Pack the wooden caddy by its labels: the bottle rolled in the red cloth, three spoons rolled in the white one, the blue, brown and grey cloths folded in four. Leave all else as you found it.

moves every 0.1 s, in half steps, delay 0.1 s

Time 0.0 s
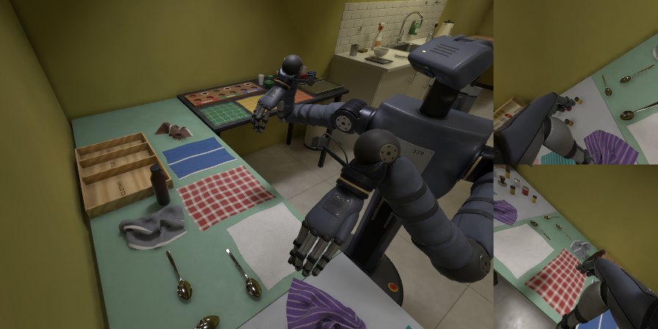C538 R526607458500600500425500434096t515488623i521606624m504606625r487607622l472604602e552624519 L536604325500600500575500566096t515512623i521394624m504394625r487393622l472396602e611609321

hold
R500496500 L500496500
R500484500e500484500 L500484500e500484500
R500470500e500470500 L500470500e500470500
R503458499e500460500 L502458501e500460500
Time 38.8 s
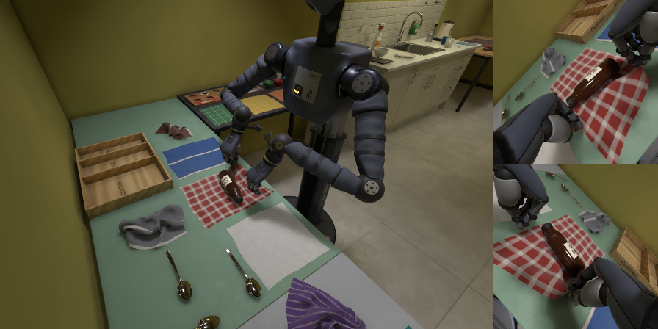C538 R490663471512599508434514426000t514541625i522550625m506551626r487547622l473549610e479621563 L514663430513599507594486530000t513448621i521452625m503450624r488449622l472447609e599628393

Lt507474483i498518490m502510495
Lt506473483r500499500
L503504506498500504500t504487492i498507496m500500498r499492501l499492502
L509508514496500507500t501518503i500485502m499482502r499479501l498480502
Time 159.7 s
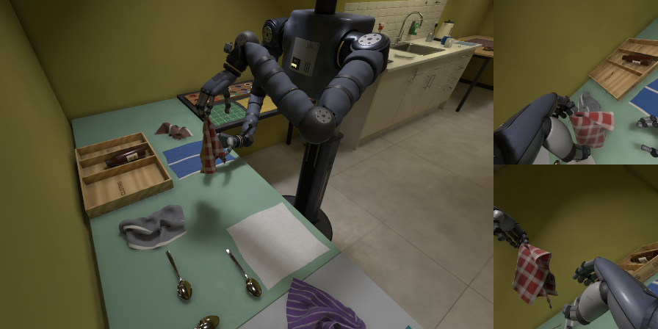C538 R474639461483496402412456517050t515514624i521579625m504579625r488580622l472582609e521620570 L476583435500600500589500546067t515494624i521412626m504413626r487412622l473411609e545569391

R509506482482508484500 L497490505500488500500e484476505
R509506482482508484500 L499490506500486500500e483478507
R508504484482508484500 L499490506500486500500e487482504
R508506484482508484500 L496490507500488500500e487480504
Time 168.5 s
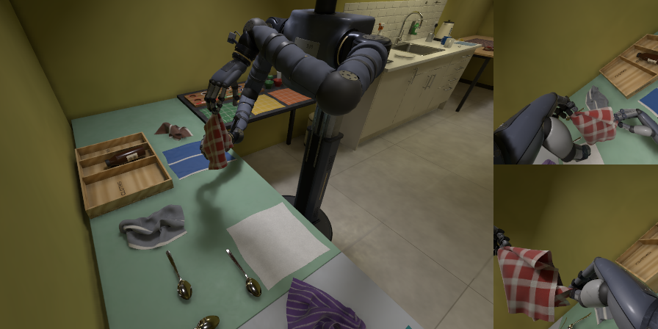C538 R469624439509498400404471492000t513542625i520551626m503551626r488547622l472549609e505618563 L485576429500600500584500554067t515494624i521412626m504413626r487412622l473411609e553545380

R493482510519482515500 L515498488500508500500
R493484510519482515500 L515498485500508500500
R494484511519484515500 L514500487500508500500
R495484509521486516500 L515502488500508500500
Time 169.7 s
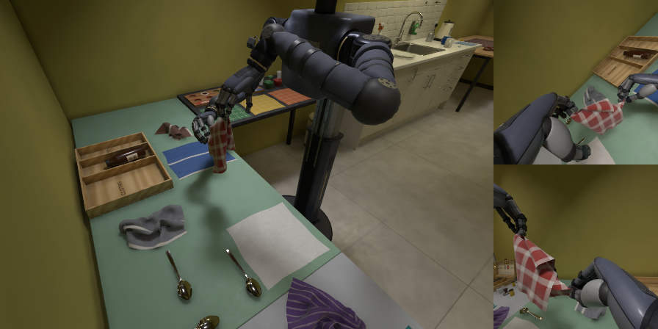C538 R467614446528552419427457447000t513543625i520551626m503551626r488547622l472549609e502615569 L494578422500600500592500538067t515494624i521412626m504413626r487412622l473411609e570548372

R497480510525494517500 L514508491500510500500e522514496
R497480510524496519500e489498487 L514510491500510500500
R498480508524498519500e484498487 L514512491500508500500
R498480508525496517500e474492489 L513514493500508500500
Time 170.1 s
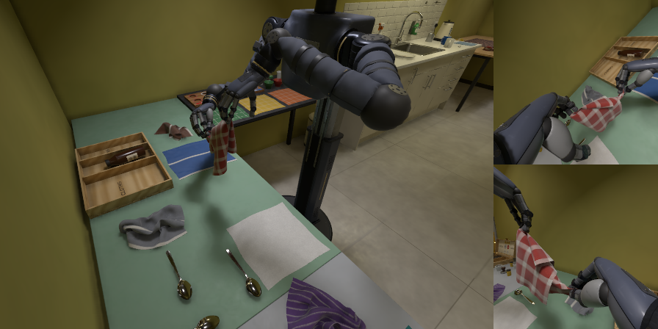C538 R466611448522569432435458437000t513543625i520551626m503551626r488547622l472549609e499614567 L497580420500600500595500532067t515494624i521412626m504413625r487412622l473411609e575550371

R497480510525496517500e469486491 L510516494500510500500
R496480512523500517500 L509516496500510500500m501499500
R498480512523504517500 L511518497500510500500
R499478511525504517500 L512520499500512500500
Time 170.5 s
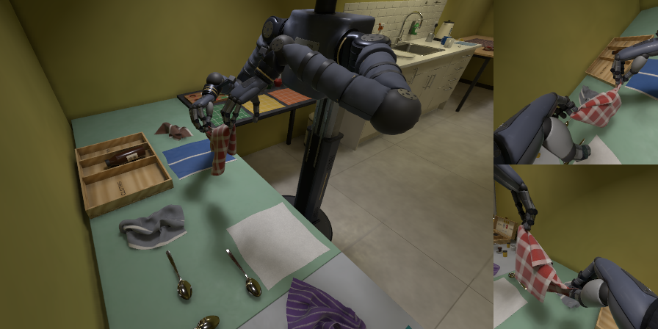C538 R465607451512583445440462429000t513542625i520551626m503551626r488547622l472549609e493611565 L499584419500600500597500524067t515494624i521412626m505412625r487412622l473411609e580552370

R499476511525506517500 L510520498500512500500m500500501
R499478511523508517500 L507522499500510500500
R498478512523508517500 L506524501500510500500
R497478514523510517500 L506524505500512500500m499501500
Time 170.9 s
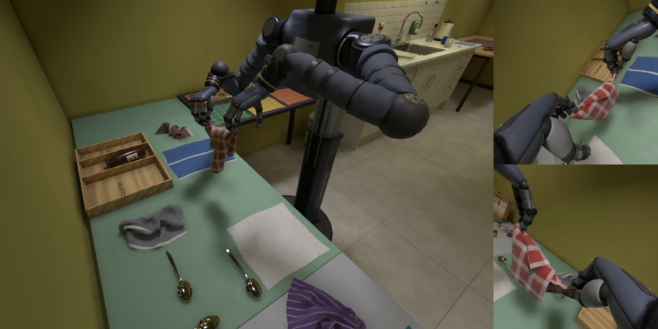C538 R464602455496593463440468426000t513542625i520551626m503551626r488547622l472549609e487609559 L501589419500600499599500515067t515494624i521412626m505412626r487412622l473411609e585555369

R498478512522514514500 L505526507500514500500
R499478511519514512500 L504524509500512500500
R499480511517512511500 L503522508500510500500
R498486508514510507500 L501516507500506500500m500501499
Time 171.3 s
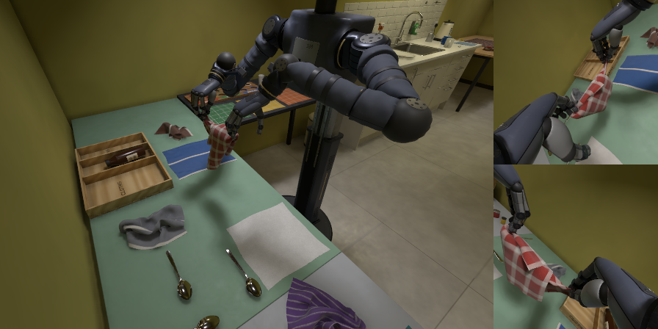C538 R463598458485596476436472428000t513542625i520552626m503551626r488547622l472549609e482606552 L502594421500600499600500506067t515494624i521412626m504412626r487412622l473411609e587557370

R497492505511506506500 L500512504500504500500i500501500
R498496504
R501498503
hold
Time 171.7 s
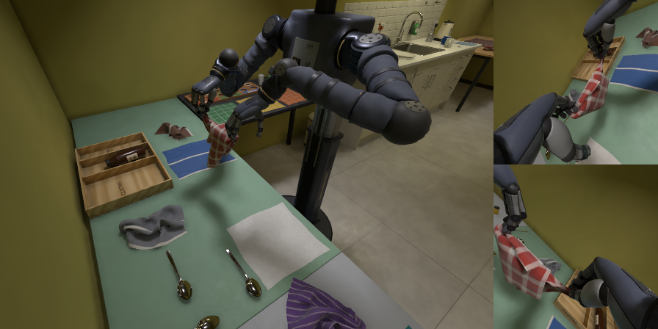C538 R463597459482597481435474429000t513543625i520552626m503551626r488547622l472549609e481605550 L502596421500600499600500505067t515494624i521413626m504413625r487412622l473411609e587558370

Li500501499
hold
L500500500m499500500
L501498498i501500500
L505498496
L505496494
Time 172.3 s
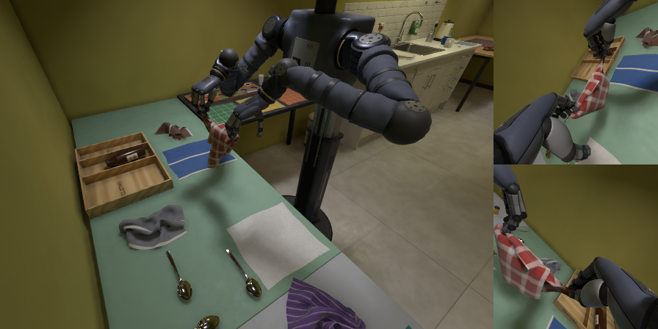C538 R462597459482597481435474429000t513542625i520552626m503551626r488547622l472549609e481605550 L502595421500600499600500505067t515494624i521413625m504413625r487412622l473411609e588557370

L506494492i500500501
L506494492m500501500
L506496492
L506496492
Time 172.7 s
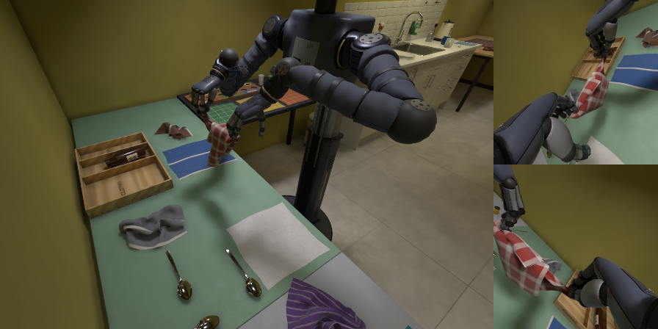C538 R463597459482597481435474429000t514542625i520552626m503551626r488547622l472549609e481605550 L503594419500600499600500505067t515494624i521412626m504412625r487412622l473411609e590557369

L506494492
L506494492
L507496490i499501500
L506496489500500500500
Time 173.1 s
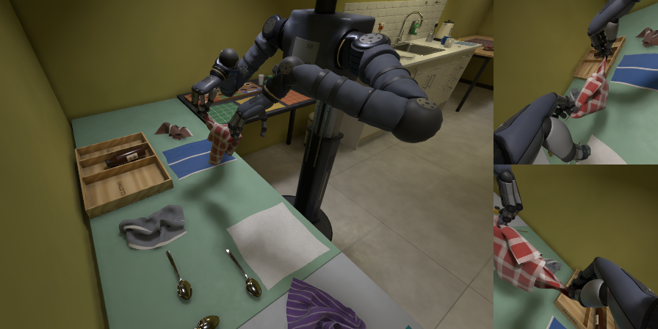C538 R463597459482597481435474429000t514543625i520552626m503551626r488547622l472549609e481605550 L504593418500600500600500504067t515494624i521412626m504412625r487412622l473411609e593556369

L506496489m500502500
L507496490m500503500
L507494490m499504499
L507494490
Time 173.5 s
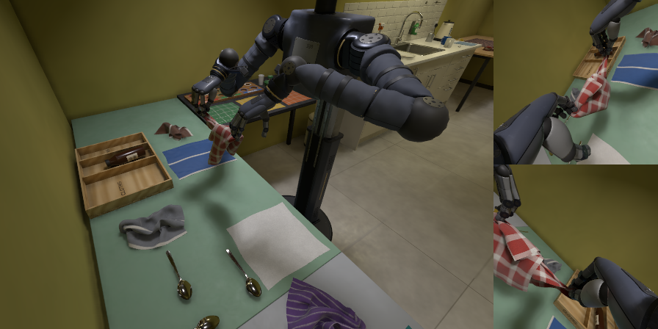C538 R463597458483597481435474429000t514543625i520552626m503551626r488547622l472549609e481605549 L506592416500600500600500504068t515494624i521412626m505411626r487412622l473411609e595555369

L507496490
L506496489i501502500m498505499
L506496488m498506499
L506494488
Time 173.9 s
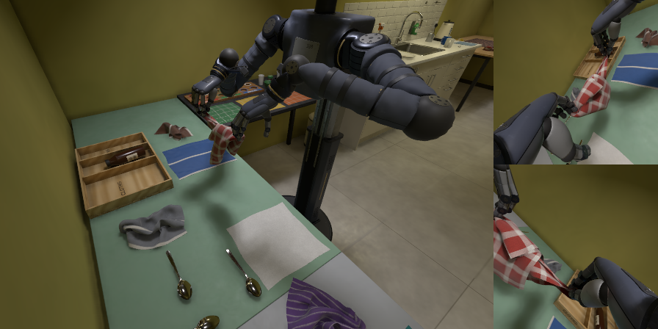C538 R463596458483597480435474429000t513543625i520552626m503551626r488547622l472549609e481605549 L507591414499600500600501504068t515494624i521413626m505410625r487412622l473411609e597554369

L508494489m498507499
Ri499487495 L509496487m498508499
L509496487m497509499
R500500500500500500500 L496502503500498500500
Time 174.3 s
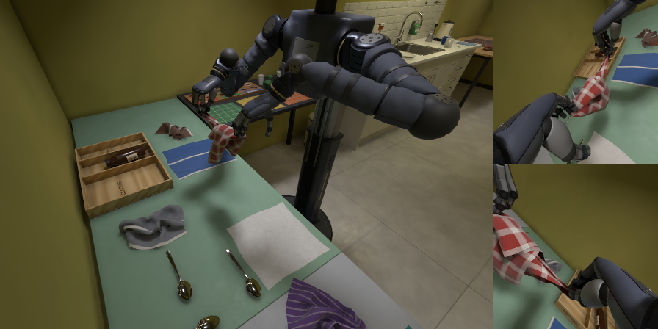C538 R463596458483596480435474429000t513543625i521552626m503551626r488547622l472549609e481605549 L508590413499600500600501503068t515494624i521413626m505409626r487412622l473411609e600553369

Lm497510498
Li499500499m497510498
hold
Lm498508499
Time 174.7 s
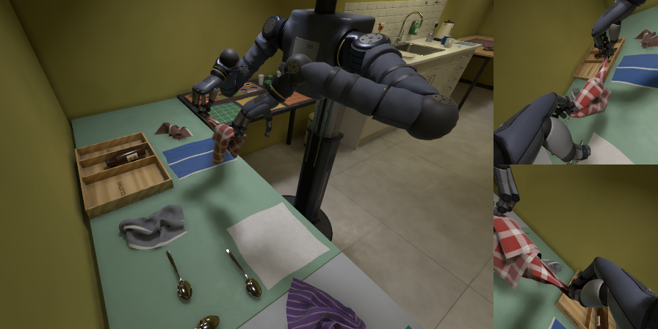C538 R463596458483596480435474428000t513542625i521552626m503551626r488547622l472549609e481605549 L507591414499600501600501503066t515494624i521414625m503412625r487412622l473411609e598554369

L505500496i500499500m499508499
Li500499501
hold
hold
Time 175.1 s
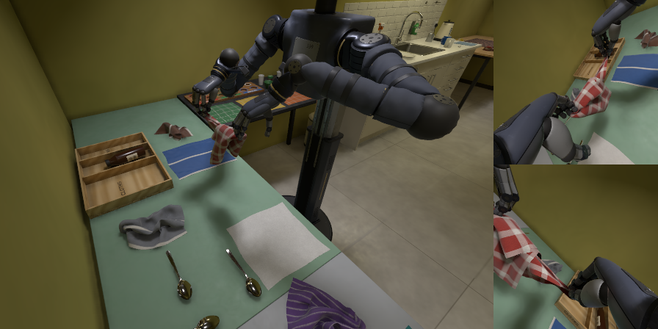C538 R464596458483596480435474428000t513542625i521552626m503551626r488547622l472549609e481605549 L507591414499600501600501503067t515494624i521412625m504413625r487412622l473411609e599554369

hold
hold
Li501500500
Lm499508500
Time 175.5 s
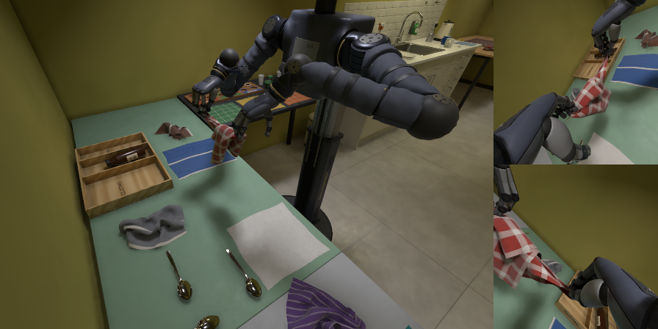C538 R464596458483596480435474428000t513542625i521552626m503551626r488547622l472549609e481605549 L507591414499600501600501503067t515494624i521413626m504413625r487412622l473411609e599554369

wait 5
Lm499507498
hold
hold
Li499500500
hold
hold
hold
hold
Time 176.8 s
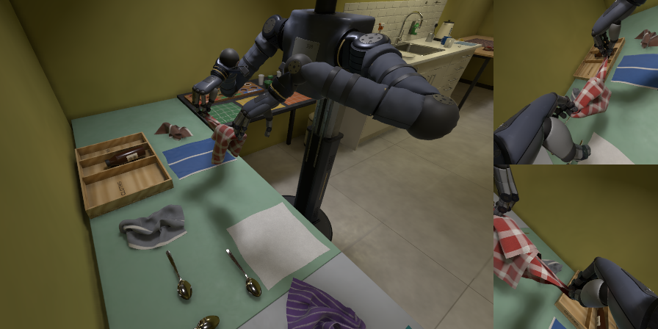C538 R463596458483596480435474428000t513542625i521552626m503551626r488547622l472549609e481605549 L507591414499600501600501503067t515494624i521413626m504413625r487412622l473411609e599554369

hold
Lm499506499
Lm499501500
L501502494498496499500m500486500
Lm500486500
L502502496m500486499
Lm499486497
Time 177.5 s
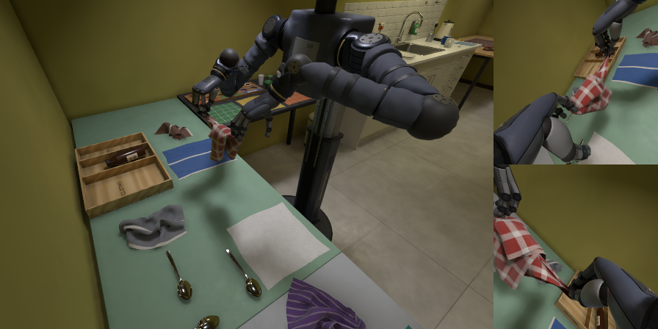C538 R463596458483596480435474429000t513542625i520552626m503551626r488547622l472549609e481605549 L507591413499600500600501504076t515494624i521412626m506395625r487412622l473411609e599554369

Lm498486496
Lm498486495
Lm498486494
L500500500m498486493
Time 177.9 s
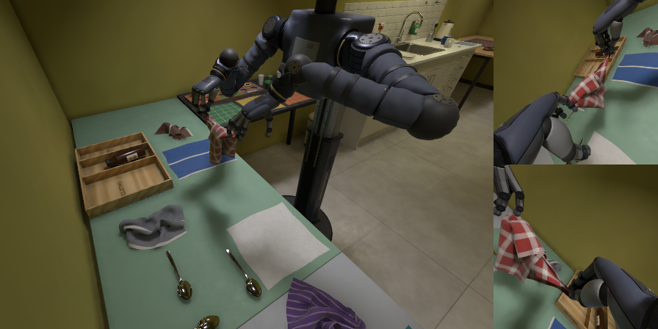C538 R463596458483596480435474429000t513542625i520552626m503551626r488547622l472549609e481605549 L508591413499600500600501504086t515494624i521413626m506374619r487412622l473411609e599554369

Lm499489495
Lm499493497
Lm499495498
Lm499495498
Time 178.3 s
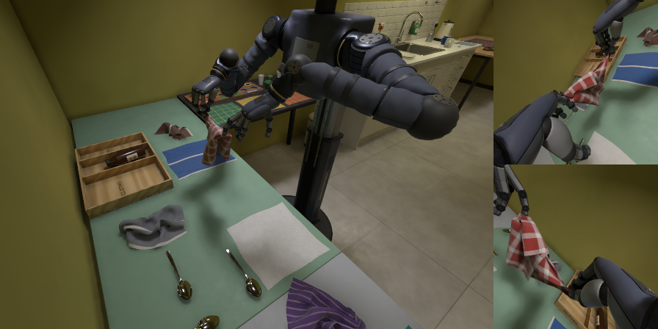C538 R463596458483596480435474429000t513542625i520552626m503551626r488547622l472549609e481605549 L507591413499600500600501504092t515494624i521413626m506361613r487412622l473411609e598554369

Lm499495497
Lm499495497
Lm499495497
L502500496500504500500
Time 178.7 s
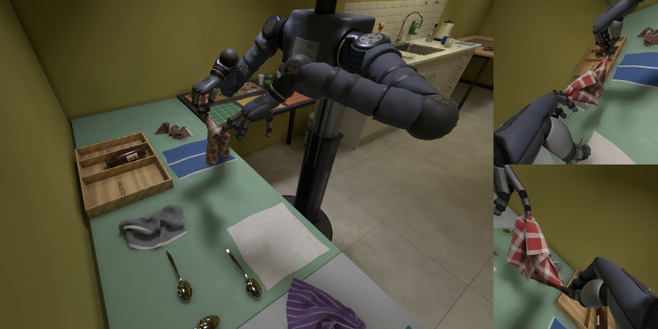C538 R463596458483596480435474429000t513542625i520551626m503551626r488547622l472549609e481605549 L507591413499600500600501504095t515494624i521413626m506355609r487412622l473411609e598554369

R499502502 L505498494502512501500m499496497
R499506502 L510498489501520503500m499497497
R502506501 L512498486502528505500
R502506501 L512498486503530506500
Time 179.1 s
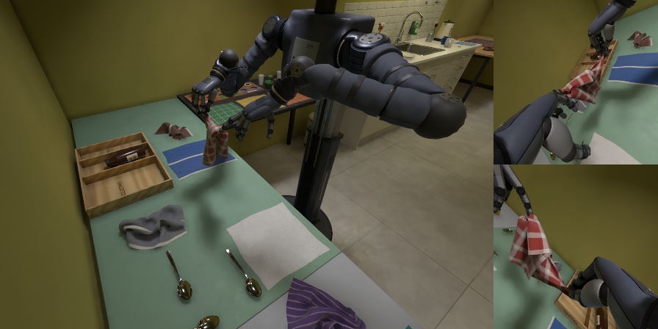C538 R463597458483597480435474429000t513542625i520551626m503551626r488547622l472549609e481606550 L509591411498600501599502489096t515494624i521413626m506351606r487412622l473411609e604553369

R500508500 L510498485503530506500
R497508501 L507498486503532506500
R497508501 L506498485502532505500
R499508502 L505498487502532505500
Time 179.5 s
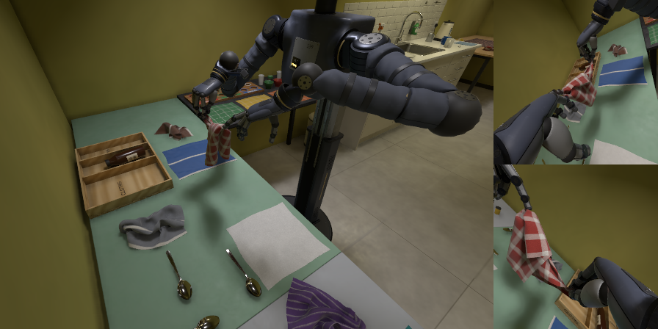C538 R463599458483596480435474429000t513542625i520551626m503551626r488547622l472549609e482606551 L511590408494600504594507466096t515494624i521413626m505351606r487412622l473411609e610552370

R499508502 L503498486503532506500
R500506500 L500498487503532506500
R500508500 L499498488502532505500
R499508502 L498498490502532505500
